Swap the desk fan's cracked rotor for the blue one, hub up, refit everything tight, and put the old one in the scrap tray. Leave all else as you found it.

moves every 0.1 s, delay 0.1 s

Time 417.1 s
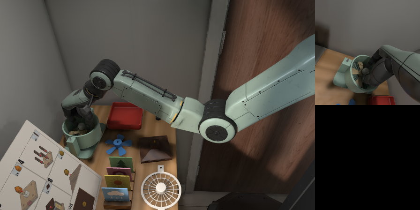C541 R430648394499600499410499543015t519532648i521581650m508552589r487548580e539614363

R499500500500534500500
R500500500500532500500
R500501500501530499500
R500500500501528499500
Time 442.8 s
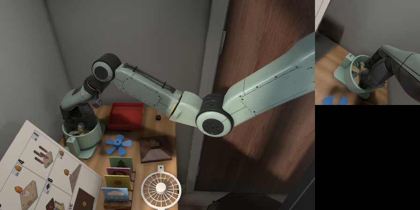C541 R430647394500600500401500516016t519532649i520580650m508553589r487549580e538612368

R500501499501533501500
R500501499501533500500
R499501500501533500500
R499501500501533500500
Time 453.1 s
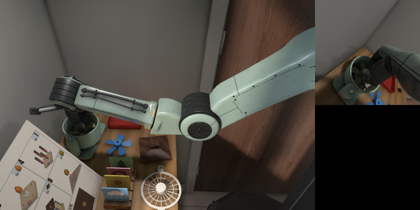C541 R429648394498600499485501599015t519532649i520580650m508552589r487548580e524602355

R500499500
hold
Rt500502500i500498500
Rt501505500i501495500
R501500500i501495500
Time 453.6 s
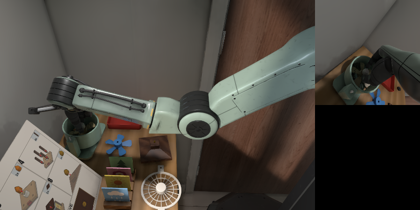C541 R429648394499600499486501599013t519533649i520580650m508552589r487548580e523601355

Rt501500500i500494500
Rt500499500i500495500
Ri500495500
Rt499502500i500498500
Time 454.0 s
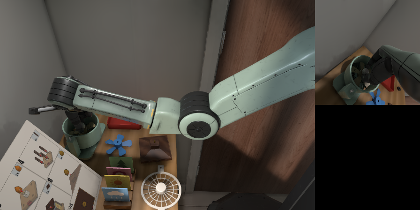C541 R429648393499600499486501599010t520534649i521574650m508552589r487548580e523601355

Rt500506498i501495498m500500498r500500499
Rt500508498i501494498m500500496r500500496
Rt500508498i501493498
Rm500500496r500500496
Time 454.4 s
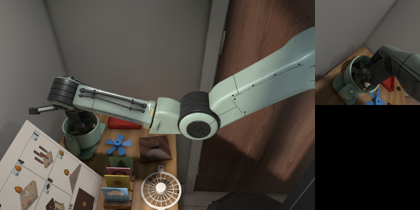C541 R429648394499600499486501599008t520535648i521572650m508553587r487548577e523601355

Rm500500496r500500497
Rm500500496r500500497
Rm500500496r500500497
hold
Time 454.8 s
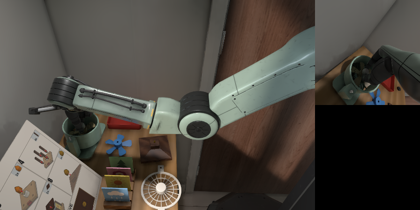C541 R429648394499600499486500599008t520535648i521572650m508553582r487548573e523601355

R500500500500499500500t501507499m500500497r500501498
R500500500500495500500
R500500500499491500500
R500500500499488500500m500501499r500501498
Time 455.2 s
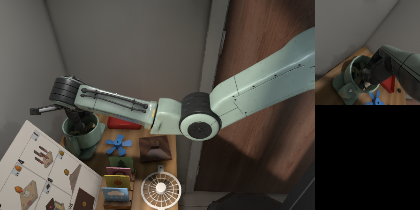C541 R429648394499600499480501598007t520536649i521572650m508553579r487549571e524602355

R500500500500486500500
R500500500500484500500
R500500500500483500500
R500500500500482500500
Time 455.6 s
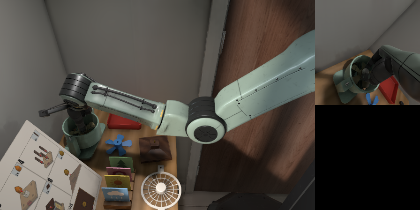C541 R429648394500600499459501591008t520536649i521572650m508554578r487550569e528606357

R500500500500480500500
R500500500499478500500
R501500500499478501500
R501500500500477501500
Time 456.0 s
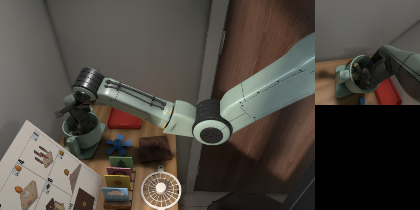C541 R429648394501600499432501574008t520536649i521572650m508554578r487550569e533611359

R500500499500476500500
R500500500499476500500
R501500500499475500500
R501500500500475500500
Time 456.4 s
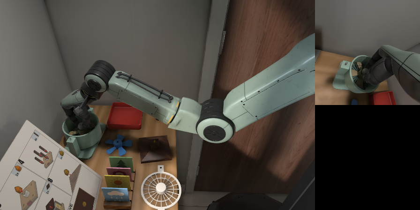C541 R429648394501600499410501544008t520536649i521573650m508554578r487550569e537613363

R500500500500475500500
R501500500499475500500
R501500500499475500500
R500500500500475499500
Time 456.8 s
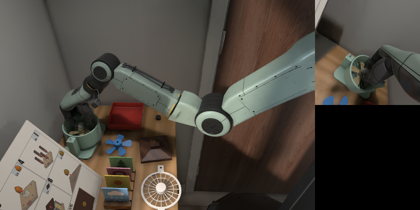C541 R430648394501600500400501506007t520537649i521573651m508554578r487550569e538612368

R501500500500476499500
R501500500499477500500
R501500500499478500500
R501500500500479499500
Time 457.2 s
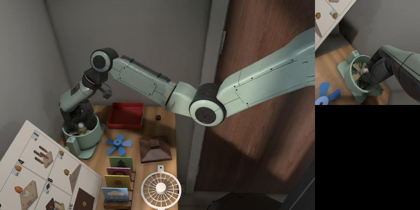C541 R429648394501600501405501470008t520537649i521573651m508554578r487550569e534608374

R501500501500480499500
R501500501499481499500
R500500500499482499500
R501500500500484500500
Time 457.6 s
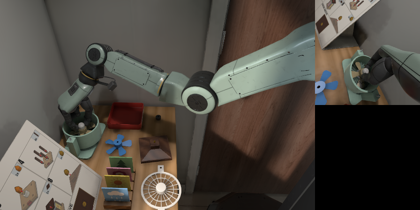C541 R429648394501600501418501443007t520537649i521573651m508554578r487550569e529601379

R501500501500486500500
R501500501500488499500
R500500501500490499500
Rt499505499r500501500
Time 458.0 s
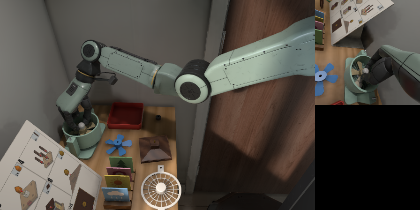C541 R429648395500600501432501427007t521537649i521573651m508554578r487550569e524593382

hold
R501500500
hold
hold
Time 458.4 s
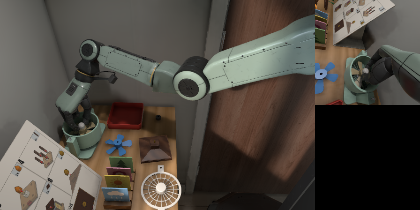C541 R429648394500600501434501425008t520537649i521573651m508554578r487551569e523591383

Rt500504499i501494499
Rt500501500i500498500
Rt500499500i500501500
hold
Rt500499500
Rt500498500i500501500
Rt500496500i499503499
Rt500495500i499507499m500499503r500499504
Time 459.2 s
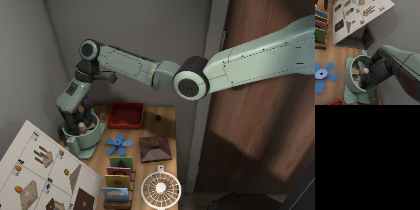C541 R429648395501600501434501425011t520535649i521576651m508554578r487551569e523591383

Rt500498500i499506499m500499506r500499506
Ri500503500m500501505r500498508
Ri500499500m500501505r500499506
Rm500501504r500499504
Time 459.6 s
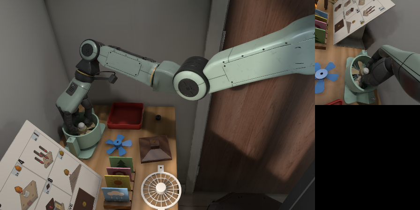C541 R429648395501600501434502425017t520532649i520582650m508554583r487549576e523591383

hold
Rm500500502
Rm500500502r500500501
R500500500500501500500
R500499500500507500500m500499502
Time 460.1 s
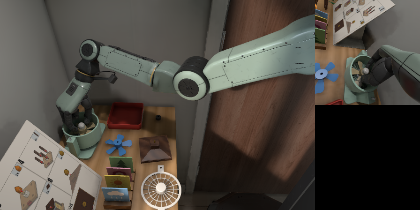C541 R429648395501600501433501425016t520532649i520580650m508554588r487549579e523591383

R500499500500515500500
R500500499500521501500
R500500500500524501500
R501501500500527500500
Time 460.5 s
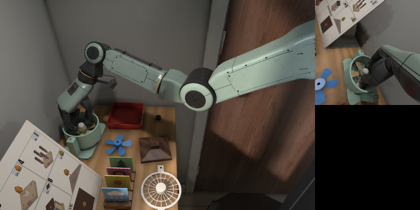C541 R429647394501600501417501444016t520532649i520580650m508553589r487549580e528599380

R500501500500530500500
R500501499500532501500
R501500499500534501500
R501500499501534501500
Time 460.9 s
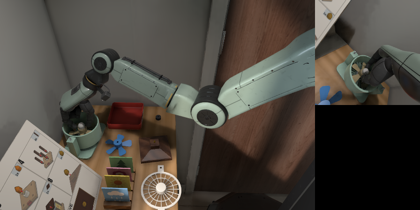C541 R430648394500600500401500489016t520532649i520580650m508553589r487549580e535609373

R500500500501533501500
R500500499501532500500
R500500499501532500500
R500500499501533500500
